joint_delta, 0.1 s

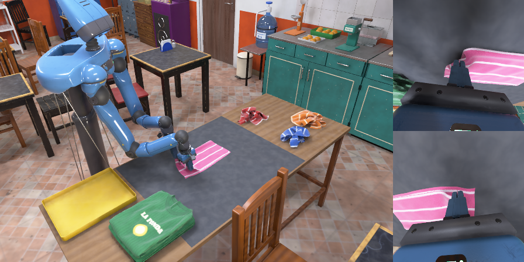R joints 12 17 103 3 -111 -141, 540 -301 861, 16 2 -99, -75 -65 -14, 2. L joints -49 24 91 -2 -98 -1, 447 -191 863, 22 -20 -96, 76 65 3, 2. Torso joints 630. Base. Camera 617 -1591 1981, -2 83 -56, 100 0 -3

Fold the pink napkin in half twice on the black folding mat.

R503504485502495498498 L497503487500503503498 B500500500
